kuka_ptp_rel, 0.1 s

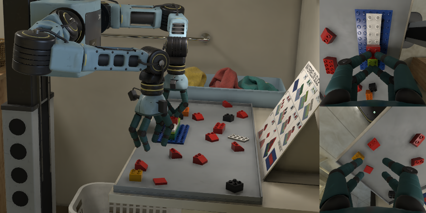R joints 35 87 -44 127 83 -84 -11, 361 -340 100, 0 0 -100, 64 77 0, 42, tips 18 -30 131, 19 29 131, -19 30 131, -19 -29 131. L joints 91 26 -103 111 -94 78 -95, 383 37 81, 0 0 -100, -100 1 0, 5, tips 18 11 130, 19 -10 130, -19 -5 129, -19 5 129. Torso joints 681. Base. Camera 552 -1675 559, -12 96 -26, 99 13 3

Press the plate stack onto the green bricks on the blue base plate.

R: GRIP(42.4)
L: PTP_REL {A1 -0.07, A2 -0.62, A3 0.09, A4 -0.47, A5 0.06, A6 0.06, A7 0.15}
L: GRIP(0.0)
